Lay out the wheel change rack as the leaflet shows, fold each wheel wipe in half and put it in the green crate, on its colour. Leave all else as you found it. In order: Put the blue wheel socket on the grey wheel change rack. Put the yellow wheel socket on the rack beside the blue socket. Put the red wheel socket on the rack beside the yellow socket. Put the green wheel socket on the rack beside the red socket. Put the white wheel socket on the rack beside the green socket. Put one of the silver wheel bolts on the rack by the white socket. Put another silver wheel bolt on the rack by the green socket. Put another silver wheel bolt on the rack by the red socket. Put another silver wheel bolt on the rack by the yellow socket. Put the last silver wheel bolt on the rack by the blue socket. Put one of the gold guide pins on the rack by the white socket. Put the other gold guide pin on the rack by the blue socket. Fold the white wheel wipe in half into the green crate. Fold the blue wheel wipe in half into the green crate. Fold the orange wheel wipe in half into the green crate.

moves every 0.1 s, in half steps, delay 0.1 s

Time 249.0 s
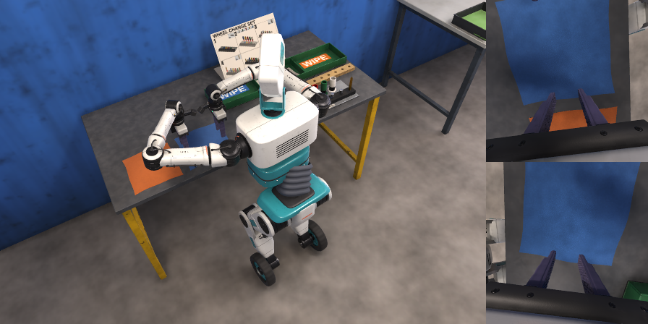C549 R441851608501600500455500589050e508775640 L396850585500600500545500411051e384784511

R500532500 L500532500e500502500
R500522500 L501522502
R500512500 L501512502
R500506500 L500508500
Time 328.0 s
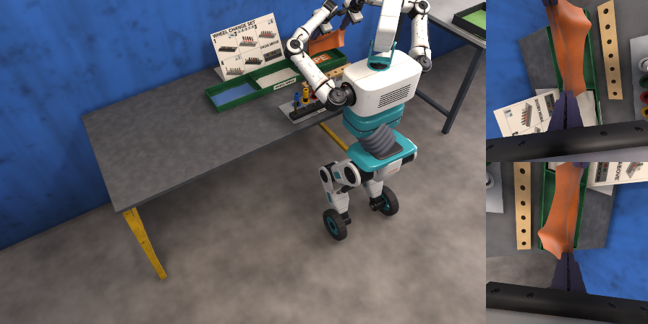C549 R614799753481589542463454580002e699758715 L571799733480588542537547420003e537759650

R468522552500498500500 L472522550
R471522553 L473522552503498501500
R473522552503498501500 L473522552503498501500
R472524550503498501500 L472522550
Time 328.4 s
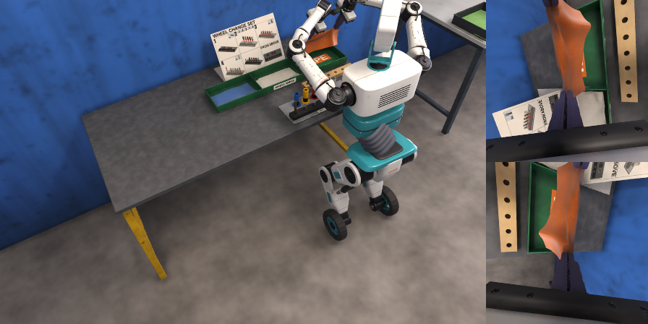C549 R608803765481589541462454580002e691761717 L565804744480589542539546420003e541763654

R473526548 L474524547501498502500
R474530542501498502500 L480528539
R480536535 L485532532
R486538525 L487538522502498499500
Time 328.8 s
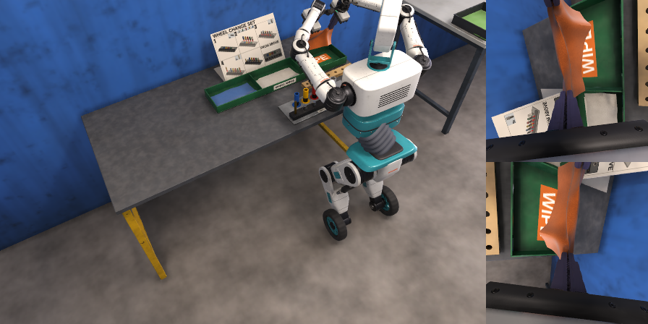C549 R602810775480589541460454579002e683766718 L560809754479588541539547421003e546767659

R491540518 L489542514
R496542509 L495544507
R501544502 L498542501
R502542499 L498540501
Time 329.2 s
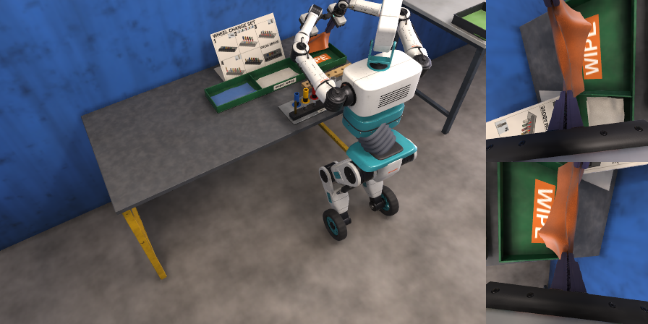C549 R599819779479588542460453579002e681770720 L558819758479588542540547422003e545772661

R500536504 L497536504
R495530512501500502500 L493528513503500501500
R490522521504500503500 L490518521504500503500
R490514521 L490512521
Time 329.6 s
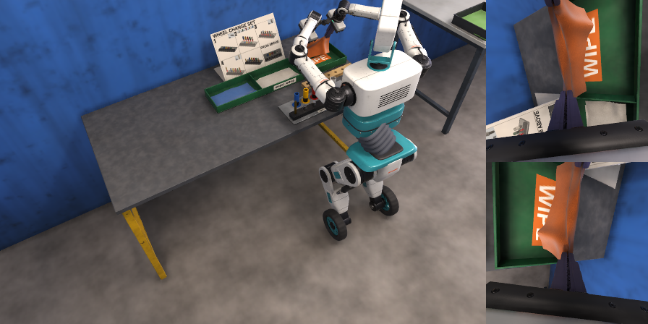C549 R599827780478588542461453579002e682774721 L557826759478588543540548422003e544776661

R492510520503500501500 L490508516503502501500
R492506515 L493506513
R494504510503500501500 L494504510503500501500
R498502505
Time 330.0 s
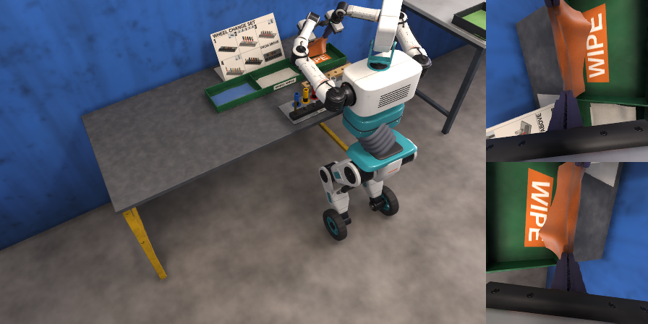C549 R597829785478587544461451578002e679776721 L555829763478587544539549422003e546777662

L500500500501500502500
hold
hold
hold
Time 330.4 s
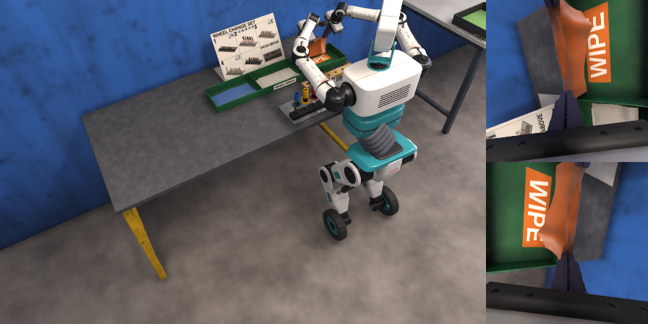C549 R596830785477587544461450577002e679776721 L555829764477586545539550423003e546778662

hold
hold
hold
hold
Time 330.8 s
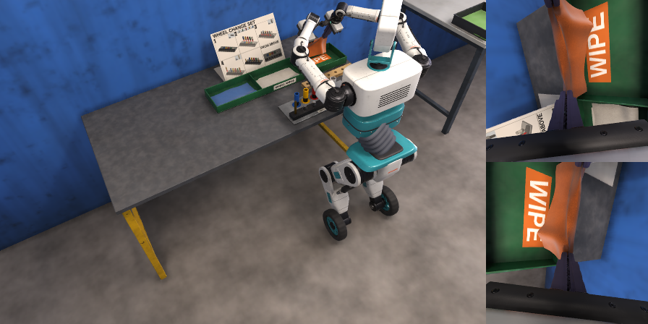C549 R596830785477587544461450577002e679776721 L555829764477586545539550423003e546778662

hold
hold
hold
hold
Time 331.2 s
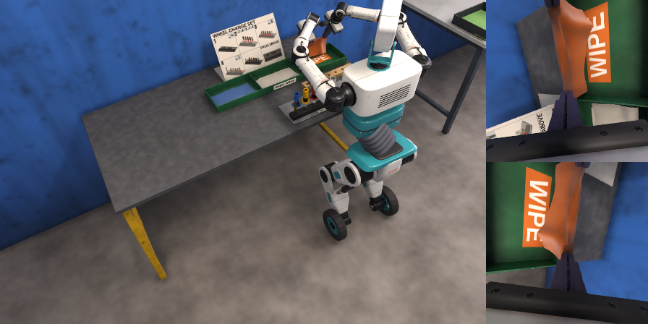C549 R596830785477587544461450577002e679776721 L555829764477586545539550423003e546778662

hold
R502504499 L501504497
R503508496 L501510497
R504514494503500501500 L502516495
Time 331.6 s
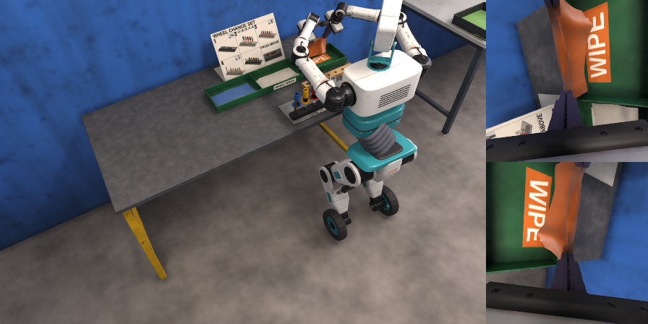C549 R597830785477587544461450577002e679777721 L555829763477586545539550423003e546778662

R506516490 L504518494501500502500
R508514485503500501500 L506518490
R509512482 L508516485
R510510479e518494500 L511512481502500499500
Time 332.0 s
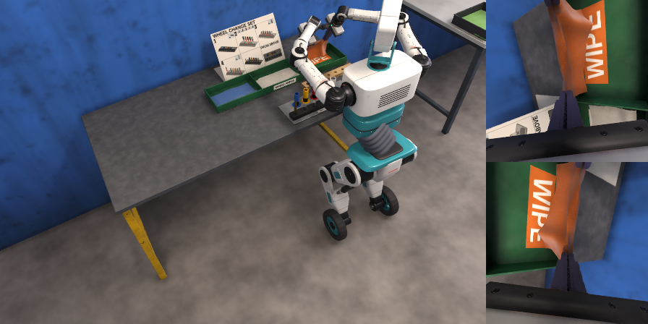C549 R598833783477586546461449576002e682777722 L556833762477586545539551423003e544779662

R510510479 L511510478
R511508478 L510508479
R511508478 L510508479
R512510480 L510510479497500499500
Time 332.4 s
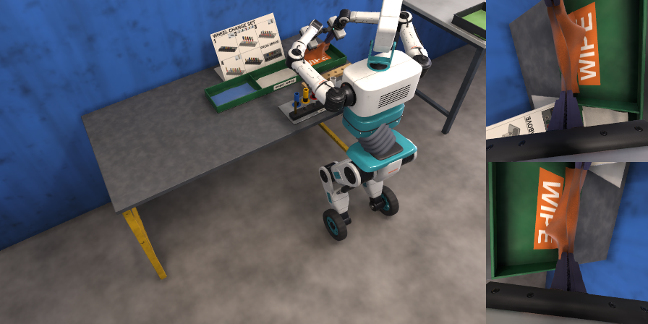C549 R600835778477585546461448576002e687777722 L558835758477586546539552424003e540780659

R511512481497502499500 L510512479
R511512481 L510512479
R511514481497500499500 L510514479498500501500
R509514482 L511516481497500499500
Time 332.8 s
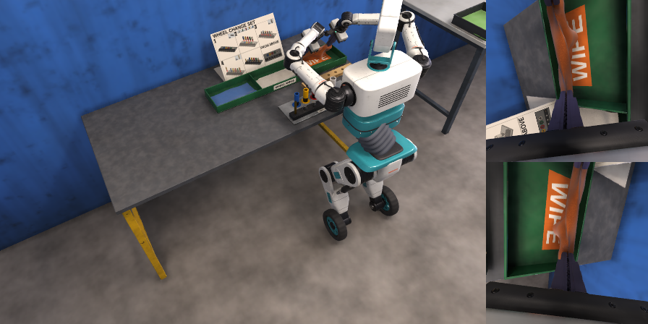C549 R603838774477586546462449577002e690777722 L560838753477586546539551423003e537780658

R509516482497500499500 L509516482497500499500
R509518482496500497500 L509516482497500499500
R509518482 L509516482497500499500e496498497
R509516482497500499500 L509516482496500497500e496498497
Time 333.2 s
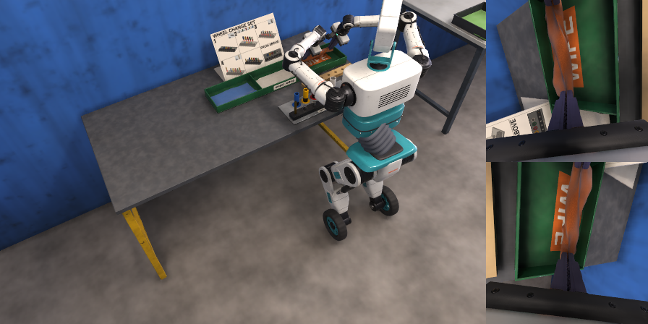C549 R605841770478587544461451578002e692778722 L562841749478587544539550423003e536781657

R509516482497500499500 L509516482496500497500
R506518481496500497500 L509518482495500498500
R507518483495500498500 L509518482495500498500
R508520480494500496500 L510518484495500498500
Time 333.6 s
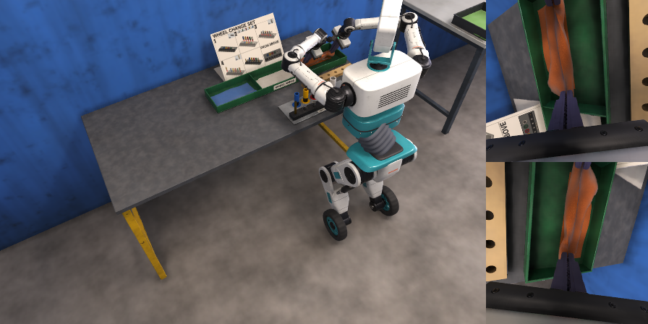C549 R606845766479588542460453579002e694779722 L564845745479588542540547421003e535781656

R508520480494500496500 L510520484494500496500
R508518480494500496500 L509520482494500496500
R509518482492500497500 L509518482494500496500
R508516485492500497500 L510516484494500496500
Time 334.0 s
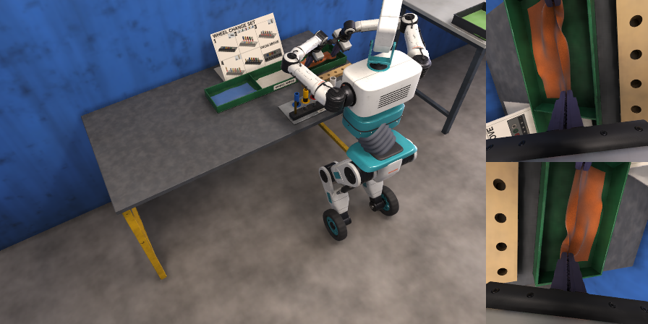C549 R608849762481590538459457581002e695780722 L566849741481591538542543420003e534783656

R508514489494502496500 L509514487494502496500
R506510490 L505512488495502498500
R503506492497500499500 L503508492495500498500
R503504496 L502504495
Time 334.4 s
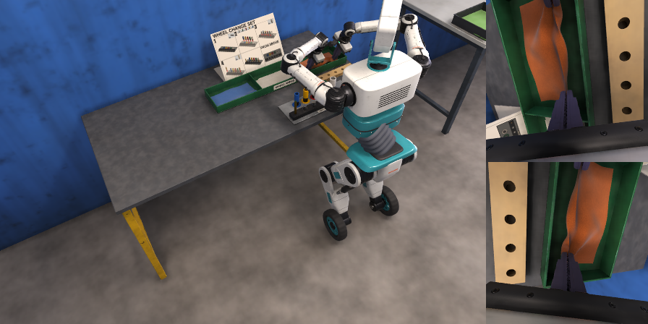C549 R610852759483592534459461583002e695781722 L568852738483592534542538418003e534784656

L502500499500500500500
L500500500
hold
R499498503 L498498501
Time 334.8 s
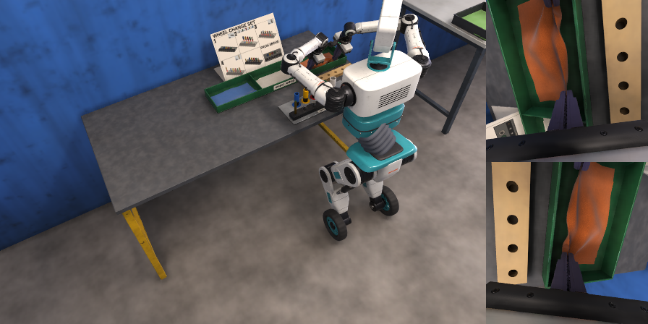C549 R610853758483593534459462583002e695781722 L568853737483593533542537417003e534784656

R498490505 L498492505
R496482509502500499500 L494482510503500501500
R492472515503500501500 L491472513504500503500
R489464519504500503500 L488464517504500503500
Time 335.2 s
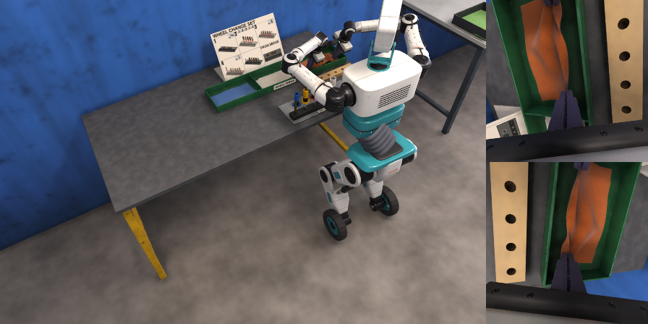C549 R610851760483592534458462583002e695781722 L568851739483592534542538418003e534784656

R488458524505500502500e492478497 L489456522505500502500
R488456524505500502500 L488452524505500502500
R488456524505500502500 L486454525506500504500
R486456525506500504500 L488456524506500504500
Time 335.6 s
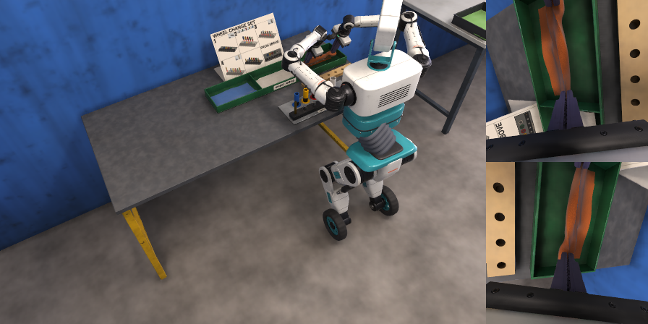C549 R607842764481591537459459581002e693777722 L565841743481591537541542419003e535779656

R487454527506500504500 L486452525506500504500
R488452529508500503500 L485452528506500504500
R487452531508500503500 L483450529507500505500
R487454531509500504500 L483450529509500504500
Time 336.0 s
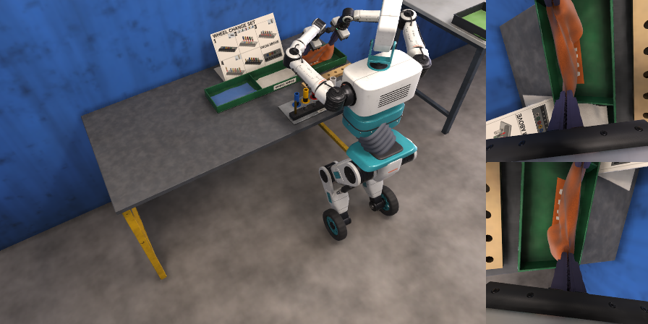C549 R604832770479589541460454579002e690774721 L562831749479589541540546421003e537776657

R485454532509500504500 L482452531512500505500
R481452534512502505500 L481452534512500505500
R480456539514502506500 L479456538513500507500
R480462544515500508500 L478462540513500509500
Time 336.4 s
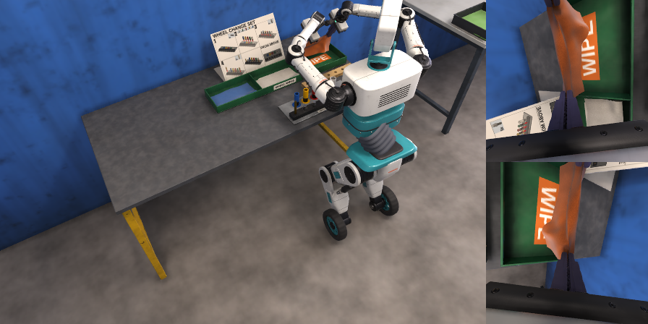C549 R600821777476585547461447576002e687771720 L558820756476585548539553425003e540772658

R475472548515500508500 L475472548516500510500
R473482552518500509500 L473482554519500511500
R472492555521500510500 L472494555521500510500
R472500555521500510500 L472500555521500510500
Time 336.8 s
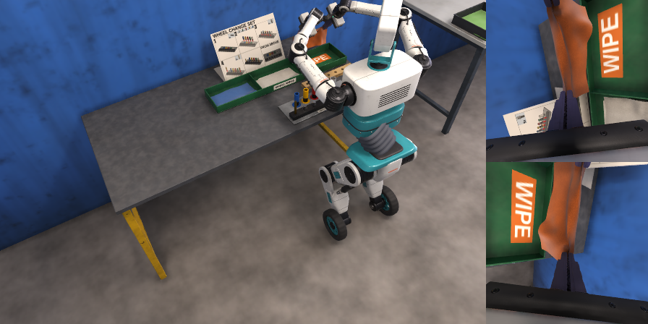C549 R595814788472577557465437569002e683771720 L553814766471577557535564431003e543772660

R474510551518500509500 L474510551518500509500
R477520543515500508500 L478522545515500508500
R483530529513500507500 L485534532512500505500
R492538515 L494540519508500503500
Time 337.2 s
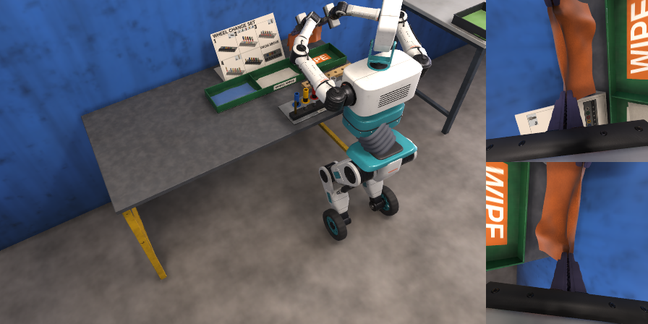C549 R589816799467568566469426560002e679775721 L547816777466567566530574440003e546776662

R497542508504500503500 L498542510
R499542503 L499544503
R502538499 L503538501
R502532499 L502532499
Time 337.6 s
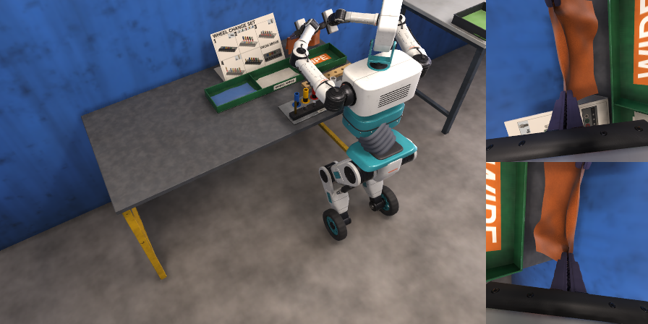C549 R588825801466564568471424557002e679780722 L546825780465564568529577443003e545781663

R503522501 L500524500
R500516500e497500499 L500518500
R500508500 L500510500e500500500
Le502492499
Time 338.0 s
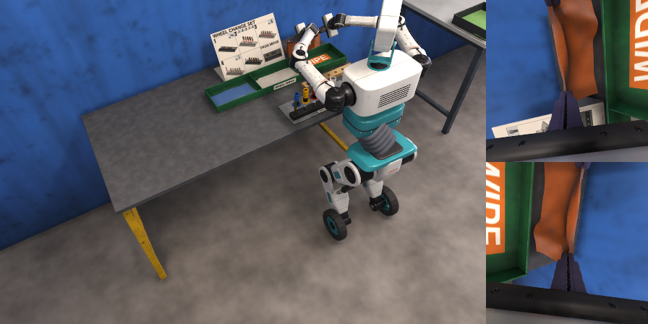C549 R588831801466564568471424558002e679782722 L546831780465564568530577443003e545784663

hold
hold
hold
hold
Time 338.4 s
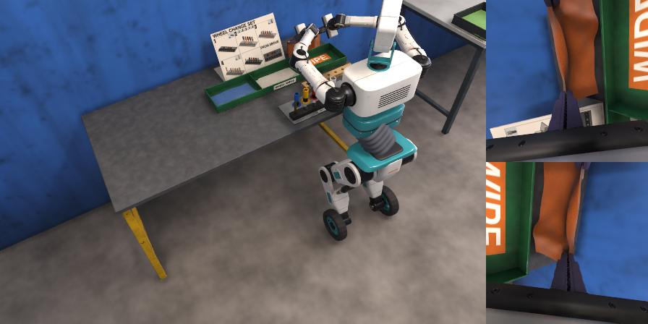C549 R588831801466565568471424558002e679782722 L546831780465564568529577443003e545783663

hold
hold
hold
hold
hold
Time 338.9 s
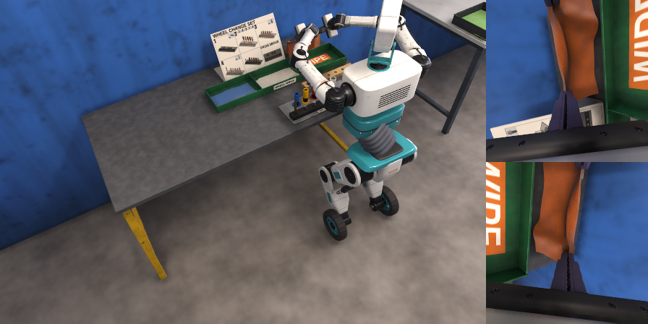C549 R588831801466564568471424558002e679781722 L546831780465564568530577443003e545783663

R502502495499500498500 L502500495
R505502488 L505500488498500501500
R509502482497500499500 L508502480497500499500
R511504478496500497500 L511504477496500497500
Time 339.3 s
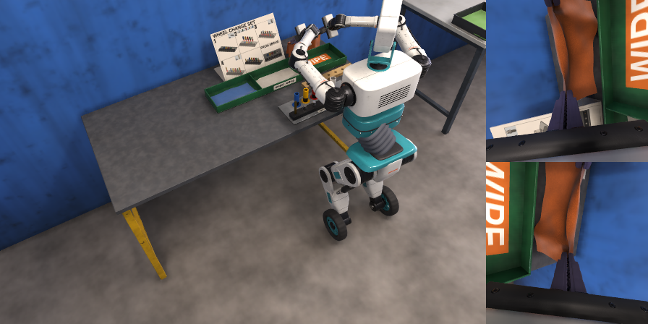C549 R589831799466565568470424558002e679781722 L547831778465565568529576442003e545783663

R511504474494500496500 L511504474495500498500
R515506472494500496500 L512504471495500498500
R516506474495500498500 L514506470494500496500
R516508474495500498500 L515506472494500496500
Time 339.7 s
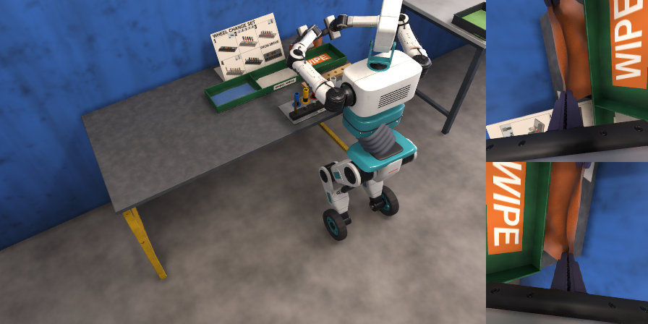C549 R592832794467569565469427561002e683780722 L550832772467568566531574440003e541781661

R516510474494500496500 L513508473494500496500
R513510473493500495500 L513508473494500496500
R513510473491500496500 L513510473492500497500
R513510473491500496500 L512510471491500496500
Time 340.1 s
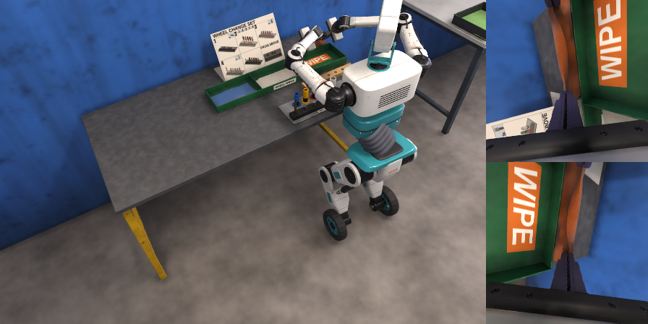C549 R595834788469573562467431564002e687779722 L553834766469572562533570436003e538780659

R513512473491500496500 L513510473491500496500
R513512473491500496500 L513512473491498496500
R515512472491500496500 L515514472491500496500
R515512472491500496500 L513514473491500496500
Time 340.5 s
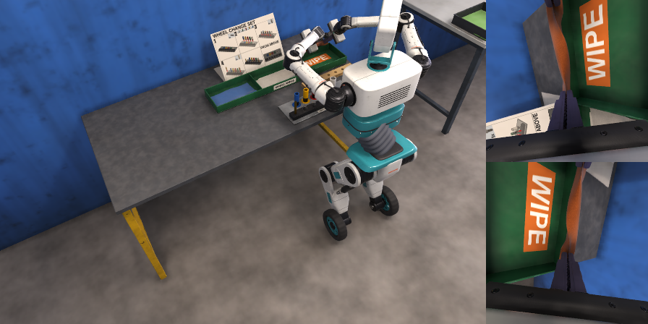C549 R598837782471577557465436569002e689779722 L556836760471577557535564432003e537780658

R515512472491500496500 L513514473491500496500
R514512475493502495500 L513514473491500496500
R514512475493502495500 L511512474491500496500
R514514475491500496500 L511512474491500496500
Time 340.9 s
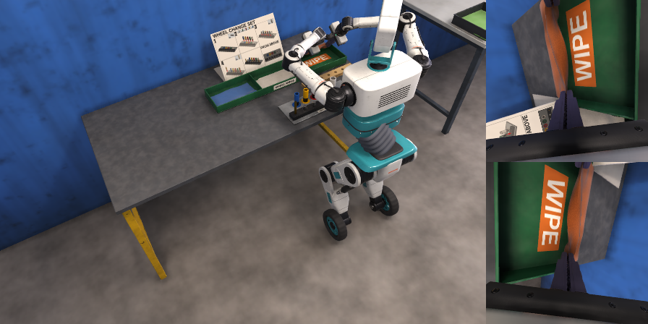C549 R601839776474581552463442572002e691778722 L559839754474581553537559428003e536780657

R512512476491500496500 L512512476492500497500
R513514478493500495500 L511514477492500497500e499494498
R511514478493500495500 L511514477491500496500
R511514478492500497500 L510512479491500496500
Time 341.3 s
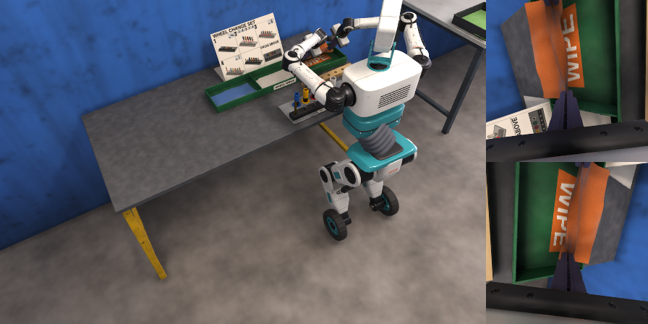C549 R604842770477585547461447575002e693778722 L562842749476584548538553425003e535780656

R511514478492500497500 L510514479492500497500
R512514480493500495500 L510516479494500496500
R511514481493500495500 L509516478494498496500
R509516482494500496500 L507516478492498497500
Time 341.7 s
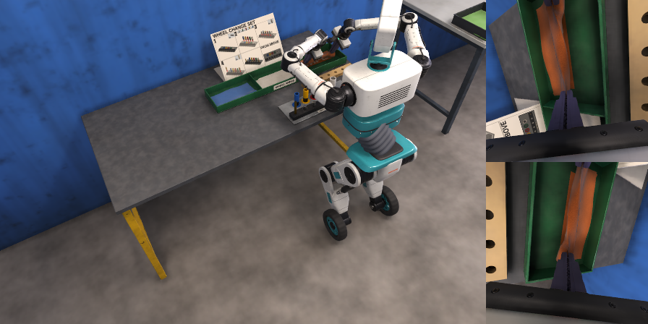C549 R607845766479588543460453578002e694779722 L564845744478588543540548422003e534781655

R510516484494500496500 L509516482492500497500
R511516486494500496500e500496500 L510516484494500496500
R509516487494500496500 L507516483494500496500
R508516485494502496500 L505516484492500497500
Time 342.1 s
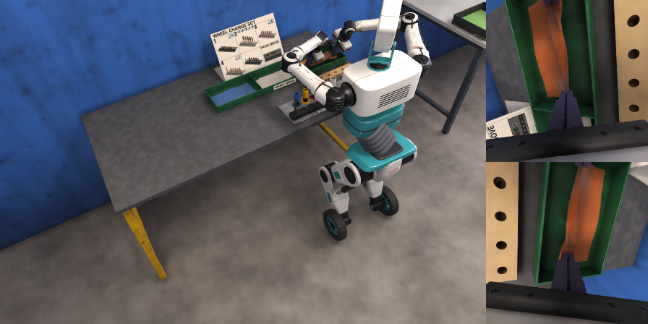C549 R609849762481590538459457580002e695779722 L566849740480590539541543420003e534782655

R508516485494502496500 L507516487492500497500
R506514490494500496500 L506514490495500498500
R505510493 L503510492496500497500
R504506494496500497500 L502506495
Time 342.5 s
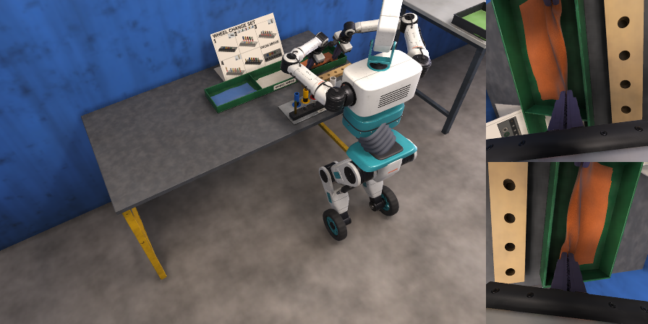C549 R610852759483592534458462582002e695780722 L568852738482592534542539418003e534783656

L501502497
R500500500
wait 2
R500500500500500500516 L500500500500500500516
hold
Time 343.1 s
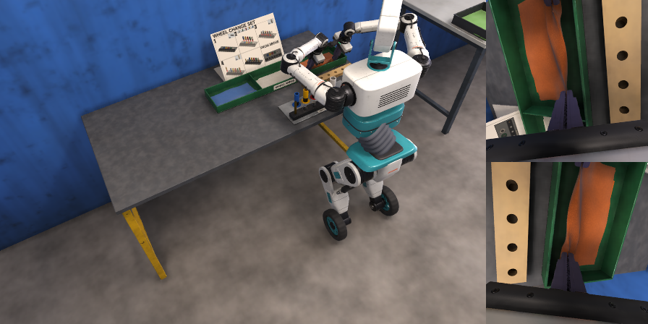C549 R610853759484593533458463583002e694780722 L568852737483592534542538418003e533783656

hold
hold
L500500500
hold
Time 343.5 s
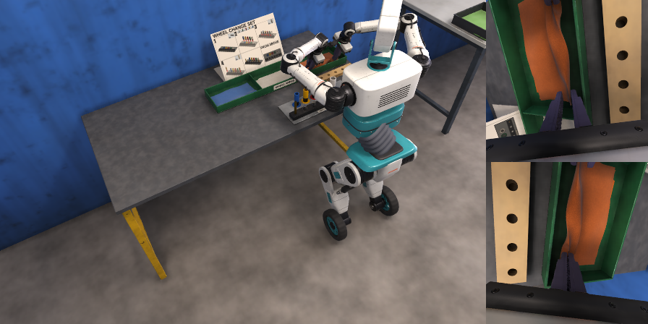C549 R610853759484593533458463583002e694780722 L568852737483592534542538418019e533783655

hold
hold
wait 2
R499494498 L501494497
R501488497 L504490496
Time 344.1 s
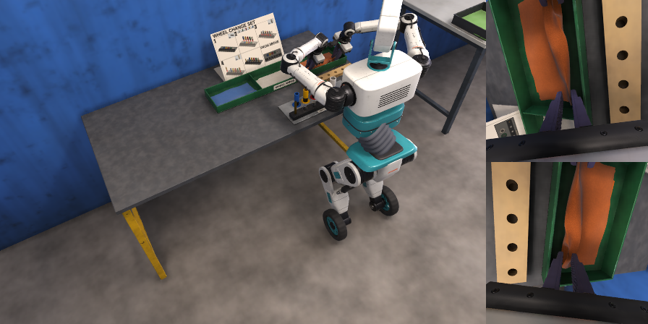C549 R610853759484593533458463583018e694780722 L568852737483592534542538418019e533783655

R504482494 L505484493
R505478493 L506478490498500501500
R504476491 L504474491
R506474490 L507474492
